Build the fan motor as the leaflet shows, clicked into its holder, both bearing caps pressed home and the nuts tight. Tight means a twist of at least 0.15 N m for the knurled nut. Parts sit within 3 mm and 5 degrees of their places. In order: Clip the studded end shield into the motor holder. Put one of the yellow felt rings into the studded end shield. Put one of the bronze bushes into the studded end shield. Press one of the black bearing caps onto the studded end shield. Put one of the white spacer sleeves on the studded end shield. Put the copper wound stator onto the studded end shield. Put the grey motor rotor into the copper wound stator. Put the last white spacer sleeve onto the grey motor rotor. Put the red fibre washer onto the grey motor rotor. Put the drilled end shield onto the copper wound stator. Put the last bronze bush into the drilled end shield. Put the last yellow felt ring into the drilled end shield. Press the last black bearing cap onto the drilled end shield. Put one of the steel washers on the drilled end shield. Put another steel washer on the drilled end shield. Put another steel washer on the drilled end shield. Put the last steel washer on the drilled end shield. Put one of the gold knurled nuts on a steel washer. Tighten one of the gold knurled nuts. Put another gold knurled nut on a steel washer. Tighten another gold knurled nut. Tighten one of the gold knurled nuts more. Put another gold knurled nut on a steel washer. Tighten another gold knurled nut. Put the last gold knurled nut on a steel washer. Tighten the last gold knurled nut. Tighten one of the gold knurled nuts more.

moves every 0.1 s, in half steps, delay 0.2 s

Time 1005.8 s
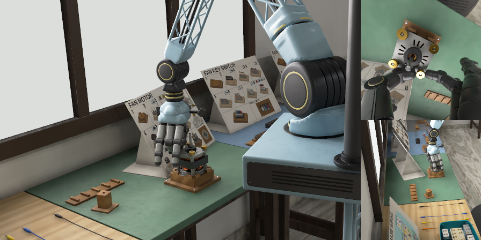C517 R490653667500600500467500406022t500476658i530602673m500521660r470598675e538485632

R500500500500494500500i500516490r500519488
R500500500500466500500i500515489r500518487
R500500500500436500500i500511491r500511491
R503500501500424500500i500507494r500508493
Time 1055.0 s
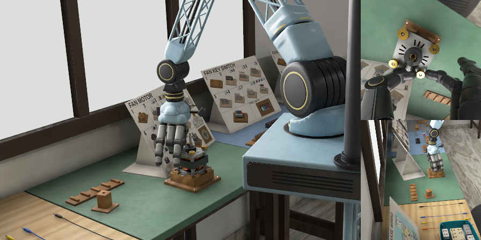C517 R490653667500600500468500405019t500477658i530597675m500519660r470598675e539485632

Ri500514493m500501500r500515491
R500500500500482500500i500516490r500516490
R500500500500452500500i500516489r500515489
R501500502500430500500i500514490r500513490
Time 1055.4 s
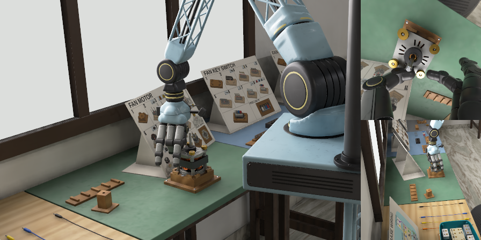C517 R490653667500600500473500404025t500475657i530609669m500523660r470610668e540485633

R500498500500424500500r500509493
R499500498500424500500i500505495r500506495
R499500498500422500500i500502498
R500500500500440500500i500502498
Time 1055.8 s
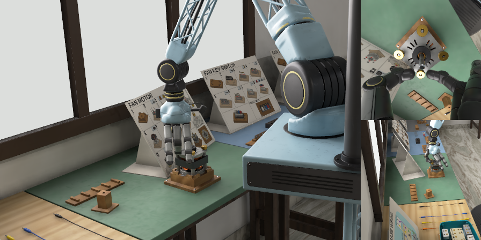C517 R490653667500600500520500402025t500474658i530623659m500523660r470623659e546487638

R501500502500472500500i500505496
R500500500
Ri500502498
hold
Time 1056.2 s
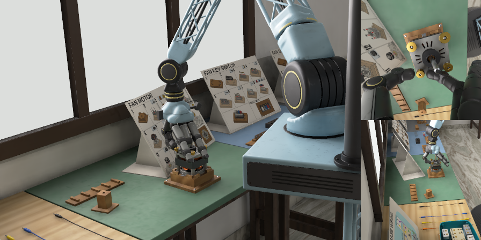C517 R490653667500600500553500415025t500474658i530624658m500523660r470624657e549488641

Rt500504500m500497500
Rt500505500m500495500
hold
Rt500499500m500495500
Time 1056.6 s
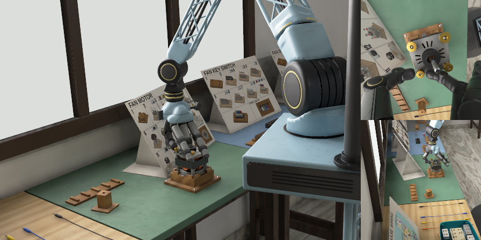C517 R490653667500600500552500415020t500477658i530624657m500520660r470624657e549488641

Rt500499500m500499500
Rt500501499i500498502m500497498r500498502
Rt500504498i500493506m500494497r500494505
Rt500506497m500492495r500493506
R500500500500518500500i500492506m500492496r500492506
R500500500500548500500t500506498i500492506m500491496r500492506
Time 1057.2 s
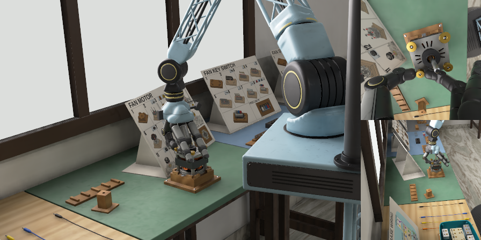C517 R490653667500600500552500415016t500478657i530620661m500517659r470621660e549488641

R500500500500570500500i500492506r500492506
R500498500500576500500i500492505r500492505
R500500500500578500500i500492505r500492505
R500500500500578500500i500493504r500492505
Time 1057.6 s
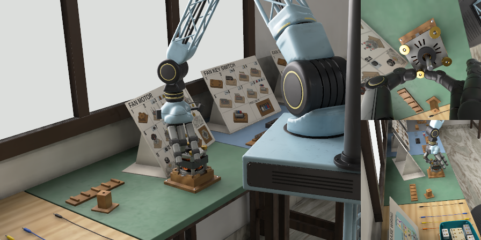C517 R490653667500600500517500401015t500479657i530611668m500517659r470611667e544486637

R500500500500558500500i500492504r500492505
R502500499500528500500r500491504
Ri500494503r500494503
Ri500494502r500495502
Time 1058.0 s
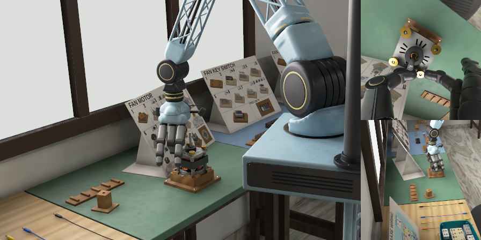C517 R490653667500600500469500405015t500479657i530601673m500517659r470601673e540485633

hold
Rt500502499i500499500m500496498r500499500
Rt500501500i500504499m500499500r500502499
Rt500499500m500501500
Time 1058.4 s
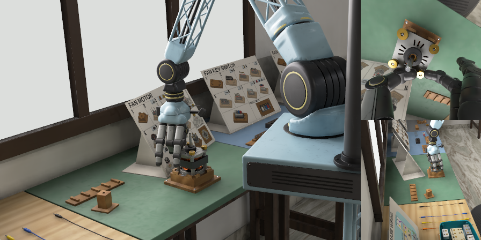C517 R490653667500600500468500405016t500479657i530598675m500518660r470596675e540485633

R500500500t500499500
Rt500499500m500501500
Rt500498500
Rt500496500m500503500
hold
Rt500498500i500503498m500503500r500504498
Ri500514491r500514492
R500500500500482500500i500516490r500517490e500500500
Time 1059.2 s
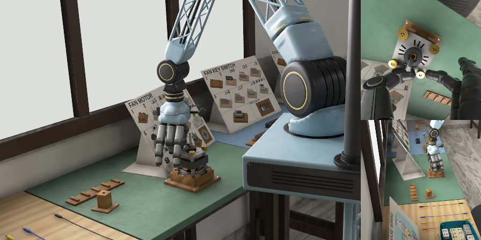C517 R490653667500600500468500405023t500475657i530599675m500521660r470597675e540485633

R500500500500452500500i500518488r500516490
R500500500500430500500i500513490r500513491
R500498500500424500500i500509493r500510492
R500498500500422500500
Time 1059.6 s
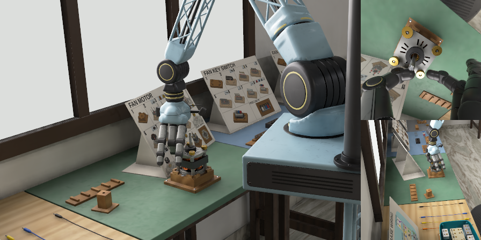C517 R490653667500600500491500400025t500474657i530618663m500522660r470616664e542486635

R500500500500424500500r500504497
R501502502500442500500i500501499
R500500500500472500500
hold
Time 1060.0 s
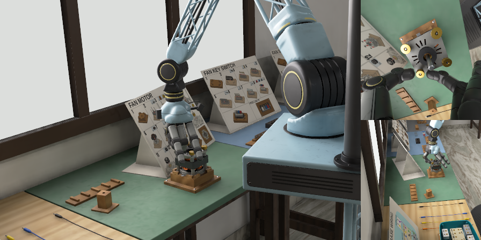C517 R490653667500600500546500411025t500474657i530624657m500523660r470624657e549488640

hold
hold
Rt500504500m500497500
R500500500t500505500m500495500
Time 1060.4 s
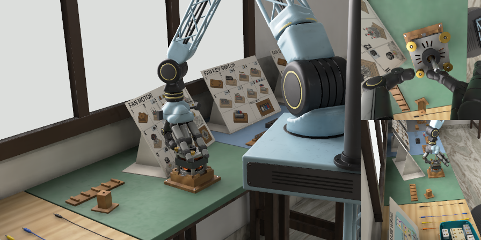C517 R490653667500600500552500415025t500474657i530625657m500523660r470625657e549488641

hold
Rt500499500m500495500
Rm500499500
Rt500501499i500498502m500497498r500498501
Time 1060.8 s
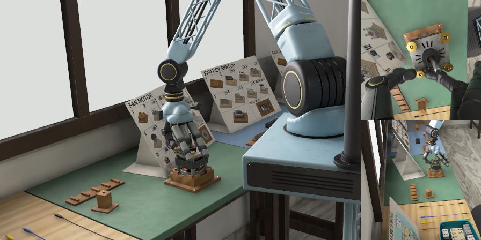C517 R490653667500600500552500415018t500476657i530625657m500518660r470624657e549488641

Rt500504498i500493506m500494496r500494505
Rt500506498i500493506m500491496r500493506
R500500500500518500500t500505498i500492506m500492496r500492506
R500500500500548500500t500505498i500492506m500491496r500492506
R500498500500570500500t500505498i500492506r500492506
R500498500500576500500i500492505r500492505
